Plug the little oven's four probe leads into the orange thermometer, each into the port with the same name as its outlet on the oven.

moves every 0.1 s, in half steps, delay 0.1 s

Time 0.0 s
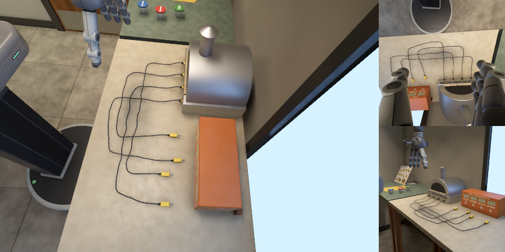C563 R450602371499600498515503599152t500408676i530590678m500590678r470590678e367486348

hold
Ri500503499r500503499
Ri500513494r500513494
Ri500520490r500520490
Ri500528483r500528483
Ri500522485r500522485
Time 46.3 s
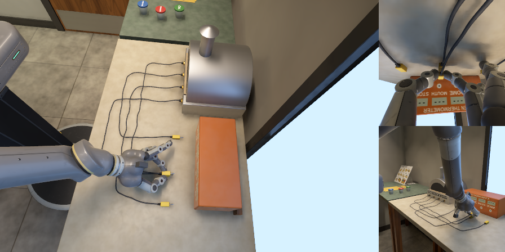C563 R491676291568574505498494600006t500482675i530595676m500511677r470603674e389548260

R508494500
R513492502499500501500
R515492502
R518492502499502501500
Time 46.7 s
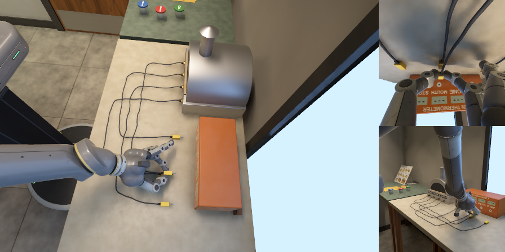C563 R493675292567574505498495600006t500482675i530595676m500511677r470603674e391547261

R517492501
R518492500
R520492498499502501500e515494511
R521494500
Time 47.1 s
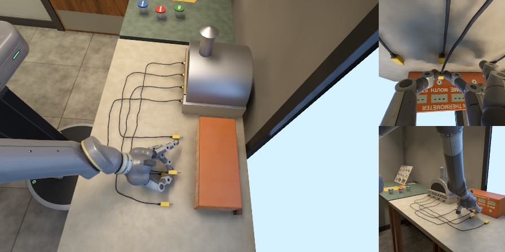C563 R497673292567574504500496600006t500482675i530595676m500511677r470603674e395545264

R521498500499500501500
R520500498
R518498500497502500500
R517500501
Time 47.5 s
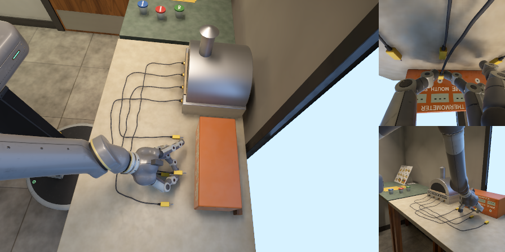C563 R502673291566575502500497600006t500482675i530595676m500511677r470603674e398544266

R518500500
R517502498
R516502499
R513500499
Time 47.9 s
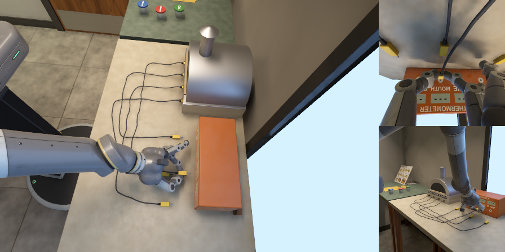C563 R506673291566575501501497600006t500482675i530595676m500511677r470603674e402544269

R508500500
R504500502
hold
hold
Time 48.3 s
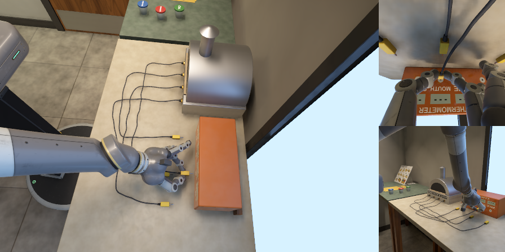C563 R507673291566575501501497600006t500482675i530595676m500511677r470603674e404544270

R503500500
R504500502
R504498502
R506498500
R506498500
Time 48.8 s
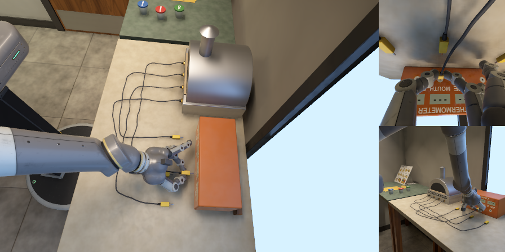C563 R508673292566575501501497600006t500482675i530595676m500511677r470603674e404544270

R504498502
hold
hold
R500500500
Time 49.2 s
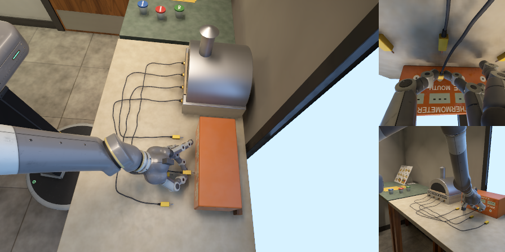C563 R509673292566575501501497600006t500482675i530595676m500511677r470603674e405544271

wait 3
R500500497
R503500497
R504500499
R504500502
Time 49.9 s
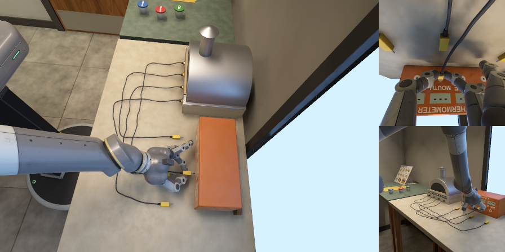C563 R509673291566575501501497600006t500482675i530595676m500511677r470603674e405544271

R504500502
R504500502
R506500500
R506500500
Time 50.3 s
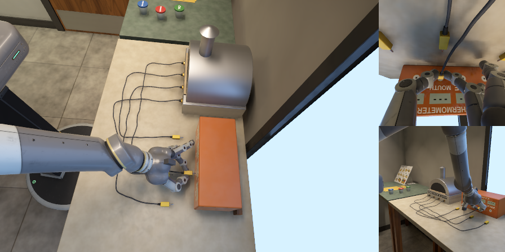C563 R510673292566575501501497600006t500482675i530595676m500511677r470603674e406544271

R507500499t500506498
R510498499t500507498m500489496
R511498498t500509497m500487495
R510498499t500510496m500485493
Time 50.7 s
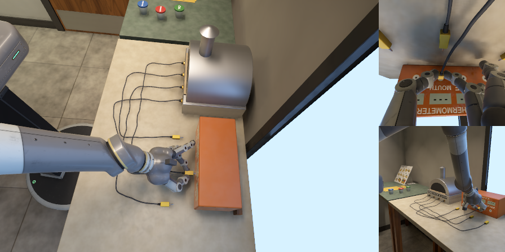C563 R511673291566575501501497600006t500482675i530595676m500511677r470603674e406544272

R509498498t500511496m500483492
R509498498t500512495m500481491
hold
hold
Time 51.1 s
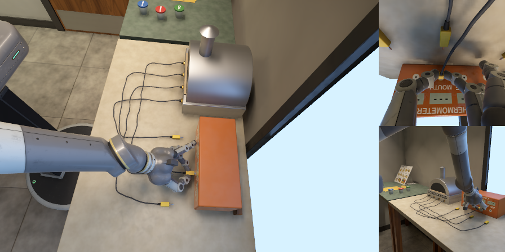C563 R512673291566575502501497600005t500483675i530595676m500511676r470603674e407544272

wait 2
R508500500
hold
R508500500
R511500501
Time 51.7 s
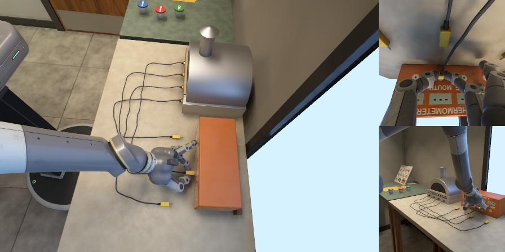C563 R512673291566575502501497600005t500483675i530595676m500511676r470603674e407544272

hold
R511500501
hold
hold
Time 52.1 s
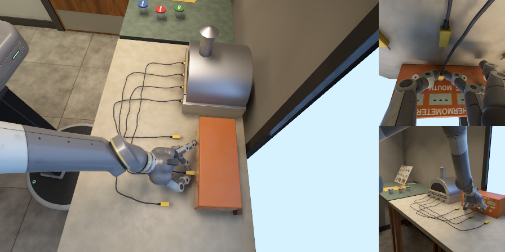C563 R512673291566575501501497600005t500483675i530595676m500511676r470603674e408545272

hold
R508498500t500509497m500486494
R504498502t500507498m500489496
R501498501t500505499m500491497
Rt500504499m500492497
R500500500m500493498
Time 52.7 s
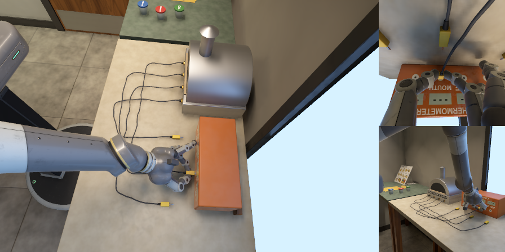C563 R512673292566575501501497600006t500482675i530595676m500511677r470603674e407544272

Rt500504499m500494498
R500498500t500503499i500502499m500495498r500506496
R497498500i500504498m500496498r500508495
Rt500502499i500506497r500509494
R496500501i500509496m500497499r500509494
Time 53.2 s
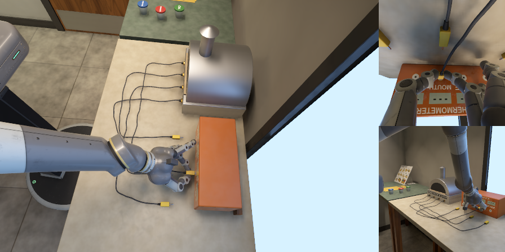C563 R512673292566575501501497600007t500482676i530597675m500512677r470606672e407544272

R494500500i500509496r500507495
R493500498i500508496r500506495
Ri500505497r500505496
hold
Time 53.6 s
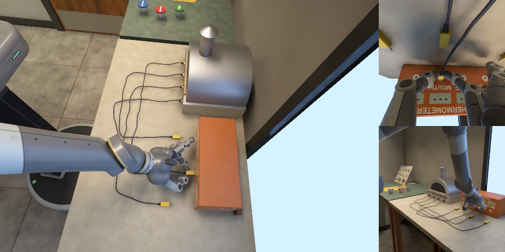C563 R511673291566575501501497600007t500482675i530607670m500512677r470612668e406544272

hold
R499496501i500501499
R499492501t500501500m500499500r500501499
R500488500t500499500i500499500m500501500r500499500
R500486500t500498500i500499501m500502500
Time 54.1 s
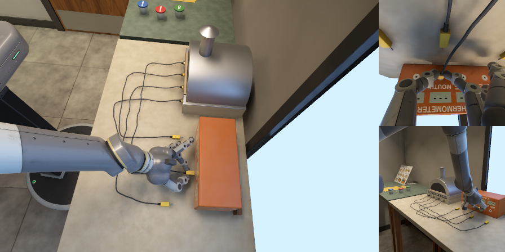C563 R511672291566575501501497600007t500482675i530609668m500512678r470612667e406543272

R497486500t500497500m500503500
R496486501t500496500m500503500r500505497
R496488501t500492500i500506496m500510500r500511492
R494490500t500494500i500511492r500509494
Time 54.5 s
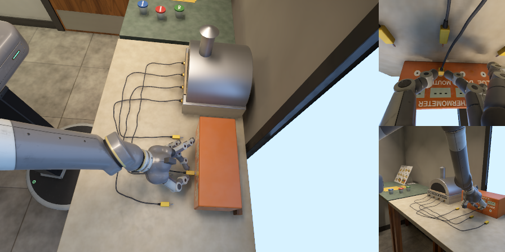C563 R510669291566575501501497600014t500479676i530609669m500516678r470606671e405541273

R494490500i500512491r500513490
R496492501i500510492r500509493
Rr500509492
R499500501i500504497
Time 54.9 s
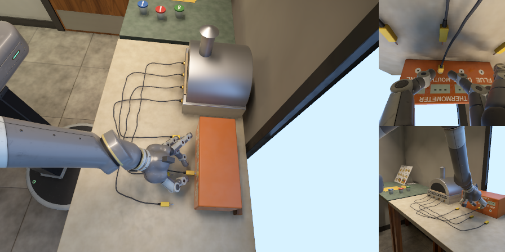C563 R509667292566575501501497600028t500473676i530621660m500524678r470619662e404539273

hold
Rr500505496
hold
R493500498500500503500r500504497
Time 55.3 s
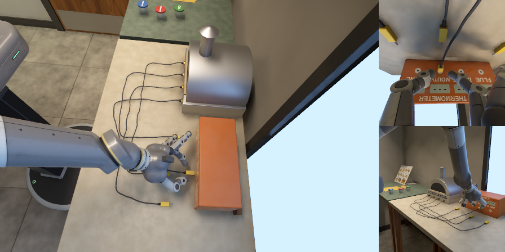C563 R509667292566575501501497600029t500473676i530625657m500525678r470623659e404539273

R485498498498500504500r500501499
R479498498498500504500
R476498495498500504500
R473500494498500507500
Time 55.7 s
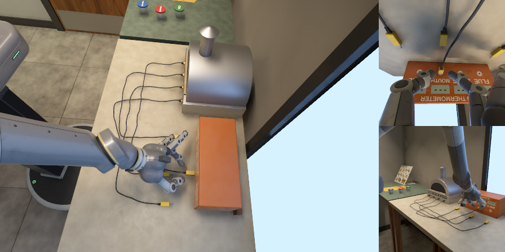C563 R505667291564577501501498600029t500473676i530625657m500525678r470623658e403536274

R469500496498500507500r500502498e492480510
R470498497498500507500
R470498497498500507500
R473498497497500506500
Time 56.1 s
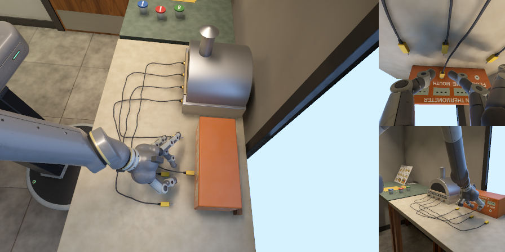C563 R499666290560580500501500600029t500473676i530625657m500525678r470623659e402532276

R475502499498500504500r500503497
R475506496
R476506495
R479508500
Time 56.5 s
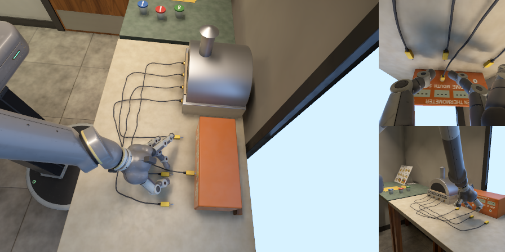C563 R493667289559581499501501600029t500473676i530625657m500525678r470622659e400529277

R483508502
R491504502
R497500500e495504494
hold
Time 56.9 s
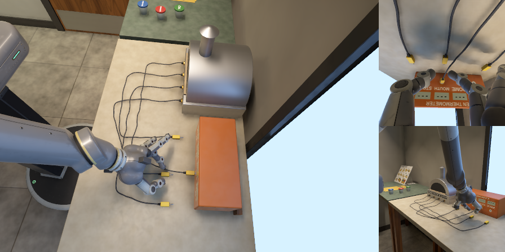C563 R490668289559581499501501600029t500473676i530625657m500525678r470622659e398530275

hold
hold
R499504493
R498508486
R497512484
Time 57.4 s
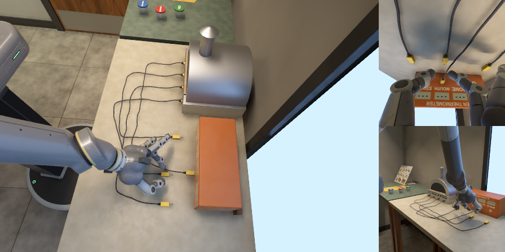C563 R490669289559581499501501600029t500473676i530625657m500525678r470622659e397531274

R498516486
R500516492
R502518496
R500518503
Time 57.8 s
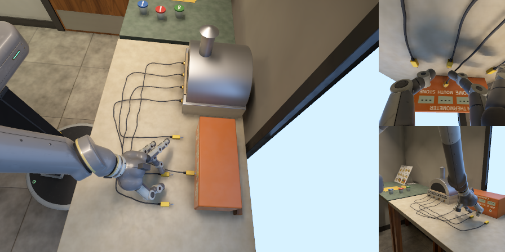C563 R490672286559581499501501600029t500473676i530625657m500525678r470622659e397534272

R501516510
R500510518
R502506526
R503504524
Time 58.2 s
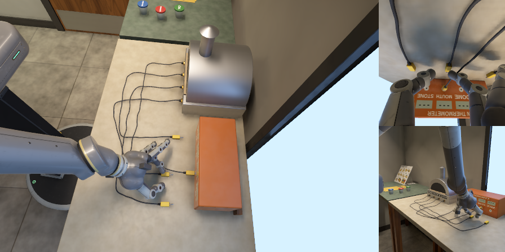C563 R490675288559581499501501600029t500473676i530625657m500525678r470622659e399536271

R502506517
R501510510
R503514506
hold
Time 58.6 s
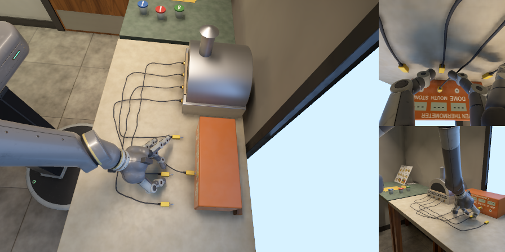C563 R490677292559581499501501600029t500473676i530625657m500525678r470622659e402537272

R500502500
hold
hold
hold
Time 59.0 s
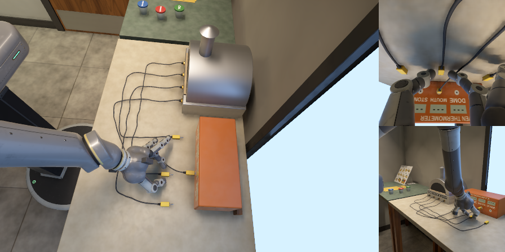C563 R490678292559581499501501600029t500473676i530625657m500525678r470622659e402538272

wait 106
R500502500
R500504500
R497506500
R496508501
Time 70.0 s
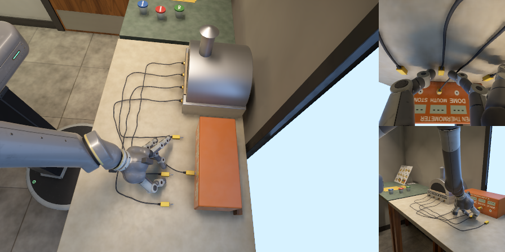C563 R490678292559581499501501600028t500473676i530625657m500525678r470622659e402539272

hold
hold
Rt500502500m500498500r500502498
Rt500506500m500496500
Rt500504500m500496500
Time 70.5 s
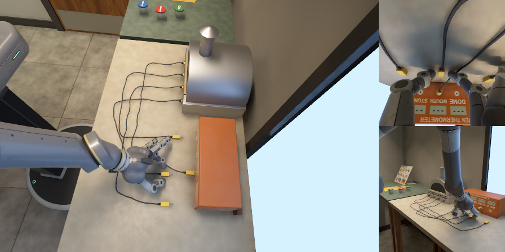C563 R490679292559581498501501600028t500473676i530625657m500524678r470622659e402539272

Rt500505500m500496500r500503497
Rt500505500m500496500
Rt500505500m500496500
Rt500506500m500496500
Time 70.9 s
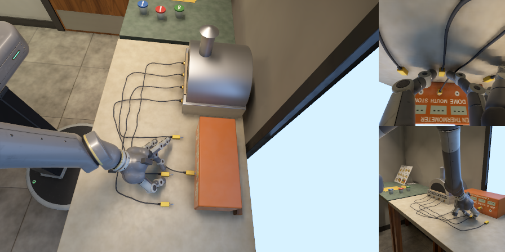C563 R490679292559581498501502600020t500476676i530625657m500520678r470621660e402539272

Rt500502499m500499499
Rt500505498i500498502m500494498r500502499
Rt500506498i500494506m500493498r500497502
Rt500506498i500492507r500494505
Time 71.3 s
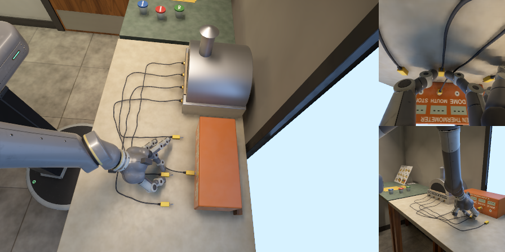C563 R490679292559581498501502600014t500478676i530624657m500516677r470621660e402539272

Ri500492506r500492506
Ri500492506r500492506
Ri500493505
Ri500492506r500493504
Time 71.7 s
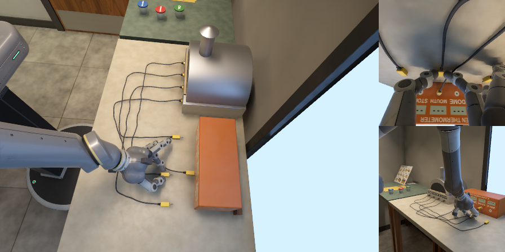C563 R490679292559581499501501600011t500480675i530617664m500514677r470613666e402539272

Rr500494504
Ri500492505r500494503
Ri500494504r500495503
hold
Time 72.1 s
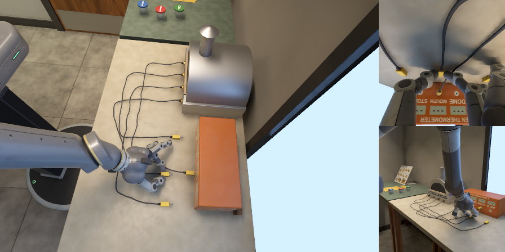C563 R490679292558581499501500600010t500480675i530614666m500514677r470605671e402539271

Ri500492505r500496502
hold
hold
hold
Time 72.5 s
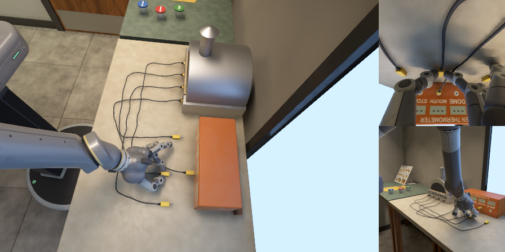C563 R490679292558581500501500600010t500480675i530612667m500514677r470600674e402539271

Ri500492505
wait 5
R500500500
R499496499
R500494497i500492505m500495498e497496500
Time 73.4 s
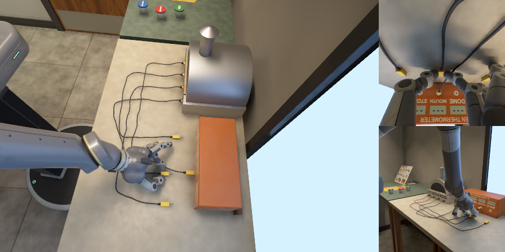C563 R490678293558581500501499600010t500480675i530610668m500514677r470600674e402539271

R499490496
R500488497
R501486499t500504499i500497502m500496498
R500488497t500502499i500500499m500498499r500504498
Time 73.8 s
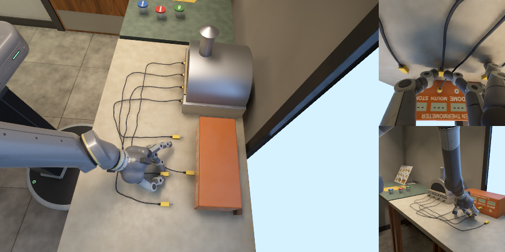C563 R490676292558581499501500600010t500480675i530603672m500514677r470600674e401537272

R499488496t500502500i500503498r500506496
R499490496i500505496r500507496
R500494497i500506497r500506497
hold
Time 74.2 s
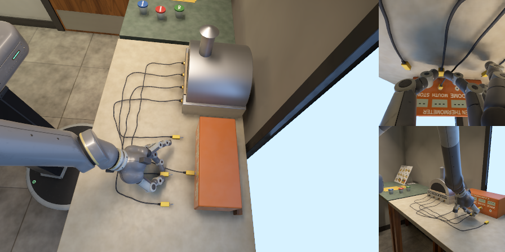C563 R489674291559581499501501600011t500480676i530606670m500515677r470606670e400535273

hold
Rt500503499i500501499r500501499
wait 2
R499496493
R499494484503500500500
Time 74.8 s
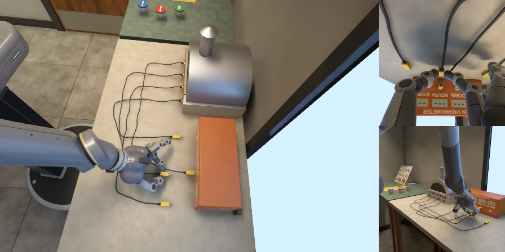C563 R489674291559581499501501600011t500481676i530610668m500515677r470610668e400535273

R501494477504500502500
R501494475504498502500
R501494472506498500500
R500494470
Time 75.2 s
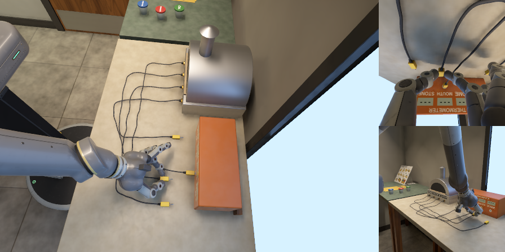C563 R490672286558582502500498600011t500481676i530610668m500515677r470610668e397535271

R499494469503500500500
R500496470503500500500
R503496468503500500500
R503496468503498500500
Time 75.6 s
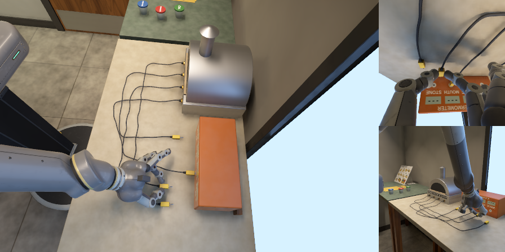C563 R490671279558582504500495600011t500481676i530610668m500515677r470610668e393536268

R504496469503498500500
R502498469503500500500
R503498468
R504502469
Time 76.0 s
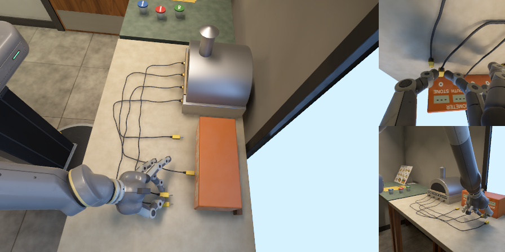C563 R490671272557582506499493600011t500481676i530610668m500515677r470610668e390538265

R504506475
R502510479
R501514489
R502514496
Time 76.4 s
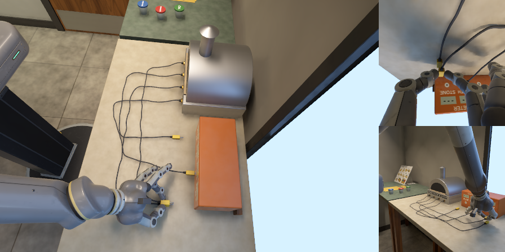C563 R491672267557582506500493600011t500481676i530610668m500515677r470610668e389540263

R500508500
hold
R500500500
hold
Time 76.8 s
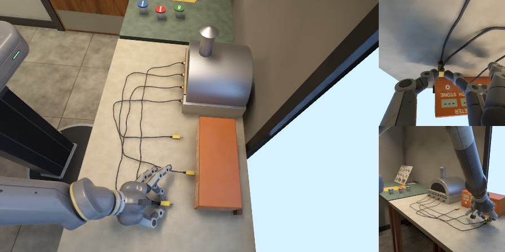C563 R491674266558582506500493600011t500481676i530610668m500515677r470610668e389542262

hold
hold
hold
R500504500
R499506499
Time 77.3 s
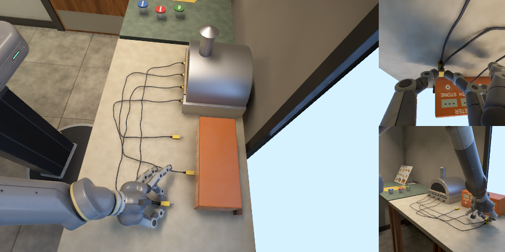C563 R491674266558582506500493600011t500481676i530610668m500515677r470610668e389542263

R499506499
R499504499
R500506500
R500508500500500494500
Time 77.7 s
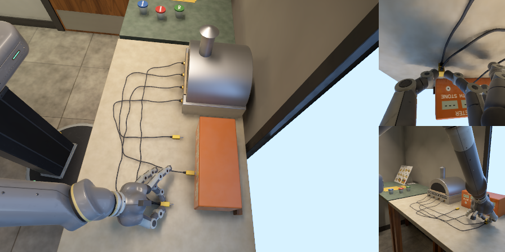C563 R491675266558582506500493600011t500481676i530610668m500515677r470610668e389543262

R500508500502500490500
R499508499502502490500
R500510500501502489500
R500510500501500489500
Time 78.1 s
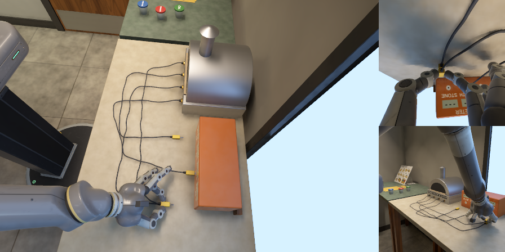C563 R491677266563578506500493600011t500481675i530610668m500516677r470610668e385548258

R499506499501500489500m500495499
R499504499501500489500i500499501r500499500
R499506501502502490500
R499506501502502490500i500498501m500494498r500499501
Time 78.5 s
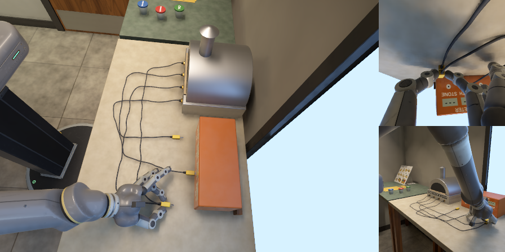C563 R491678266569572506500492600011t500481675i530610668m500516678r470609668e377556253

R500506500t500503499i500497502r500498502
R500504500500500497500r500497502
R500502500500500497500i500498501
R500502500
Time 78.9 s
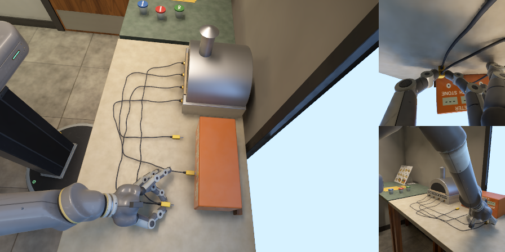C563 R491678266572569506500492600010t500481675i530607670m500515678r470607670e373561251

hold
hold
R500492500t500506498m500489496
R500484500t500511496i500498501m500482492r500498501
